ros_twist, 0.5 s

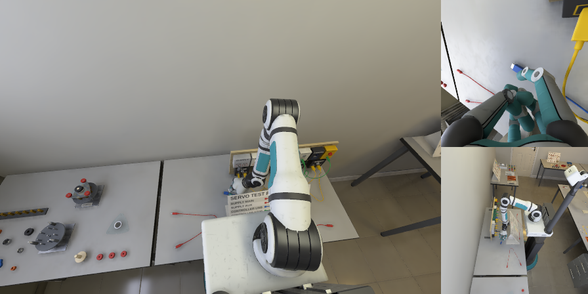R 420 55 867, 15 51 -85, -76 -49 -43, 26, tips 0 32 88, 19 -6 147, -7 -8 126, -12 16 146, 18 4 103. Base. Camera 16 176 1875, 59 -9 -80, -14 -99 0

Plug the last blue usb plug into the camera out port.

twist: {linear: {x: 0.010, y: 0.016, z: -0.040}, angular: {x: -0.05, y: -0.01, z: -0.01}}
gripper: {position: 0.031}
thumb: {thumb_x: 0.000, thumb_y: 0.000, thumb_z: 0.000}
index: {index_x: 0.000, index_y: 0.000, index_z: 0.000}
middle: {middle_x: 0.000, middle_y: 0.000, middle_z: 0.000}
ring: {ring_x: 0.000, ring_y: 0.000, ring_z: 0.000}
little: {little_x: 0.000, little_y: 0.000, little_z: 0.000}
cmd_vel: {linear: {x: 0.000, y: 0.000}, angular: {z: 0.000}}
